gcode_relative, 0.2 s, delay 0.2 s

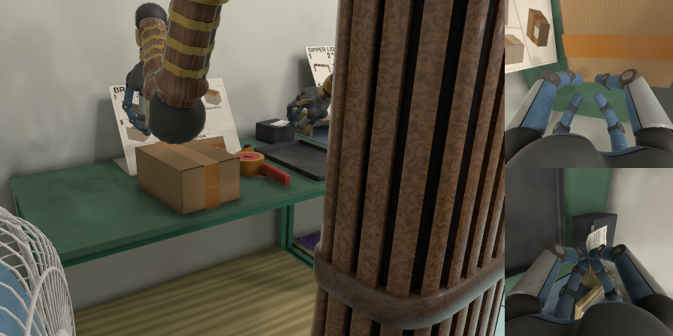R 764 -561 900, 74 5 -67, 52 -67 53, 7, tips 0 -13 176, 12 1 175, 2 13 175, -7 0 177. L 662 93 996, 14 0 -99, -70 -70 -10, 39, tips 0 29 179, 29 0 179, 0 -30 179, -29 0 179. Base. Camera -439 622 1296, 73 -59 -33, -63 -78 1

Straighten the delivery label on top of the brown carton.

T1 G91 G1 X-20.7 Y3.2 Z35.4 A0.0 B0.0 C0.0 S0.2
T2 G91 G1 X0.5 Y-0.2 Z-0.3 A0.0 B0.0 C0.0 S40.4
